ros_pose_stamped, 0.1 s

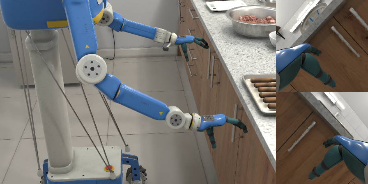R 586 -394 735, 56 0 -83, 83 0 56, 96, tips 15 -12 123, 21 112 122, 4 111 124. L 590 368 735, 56 0 -83, -83 0 -56, 96, tips 15 12 123, 22 -108 123, 4 -111 125. Base. Camera 272 -1526 1555, 0 88 -48, 100 -2 -4
right_pose: {position: {x: 0.5860, y: -0.3937, z: 0.7348}, orientation: {x: 0.676, y: 0.676, z: 0.208, w: 0.206}}
right_gripper: {position: 0.0960}
right_thumb: {thumb_x: 0.0152, thumb_y: -0.0122, thumb_z: 0.1230}
right_index: {index_x: 0.0211, index_y: 0.1117, index_z: 0.1217}
right_middle: {middle_x: 0.0040, middle_y: 0.1109, middle_z: 0.1241}
left_pose: {position: {x: 0.5903, y: 0.3677, z: 0.7347}, orientation: {x: -0.675, y: 0.677, z: -0.207, w: 0.208}}
left_gripper: {position: 0.0960}
left_thumb: {thumb_x: 0.0152, thumb_y: 0.0122, thumb_z: 0.1230}
left_index: {index_x: 0.0216, index_y: -0.1085, index_z: 0.1231}
left_middle: {middle_x: 0.0041, middle_y: -0.1113, middle_z: 0.1248}
base: {forward: 0.0000, left: 0.0000, turn_left: 0.000}

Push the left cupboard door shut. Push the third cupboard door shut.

right_pose: {position: {x: 0.5296, y: -0.3942, z: 0.7354}, orientation: {x: 0.675, y: 0.676, z: 0.209, w: 0.207}}
right_thumb: {thumb_x: 0.0150, thumb_y: -0.0119, thumb_z: 0.1231}
right_index: {index_x: 0.0211, index_y: 0.1069, index_z: 0.1234}
right_middle: {middle_x: 0.0040, middle_y: 0.1069, middle_z: 0.1251}
left_pose: {position: {x: 0.5335, y: 0.3681, z: 0.7365}, orientation: {x: -0.674, y: 0.677, z: -0.209, w: 0.208}}
left_thumb: {thumb_x: 0.0152, thumb_y: 0.0119, thumb_z: 0.1231}
left_index: {index_x: 0.0216, index_y: -0.1067, index_z: 0.1234}
left_middle: {middle_x: 0.0041, middle_y: -0.1072, middle_z: 0.1248}
